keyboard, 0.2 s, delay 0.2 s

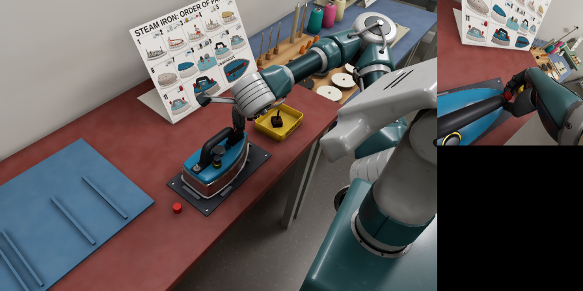R 56 602 632, 0 100 0, 1 0 100, 17, tips 15 28 124, 24 60 126, 6 59 126, -10 43 56, -22 42 51. Base. Camera 707, 0 72 69, 100 0 0

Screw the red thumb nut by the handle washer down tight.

> z12 thumb 0 -1 0 index 0 4 0 middle 0 7 -1 ring 0 -1 3 little 0 -1 3
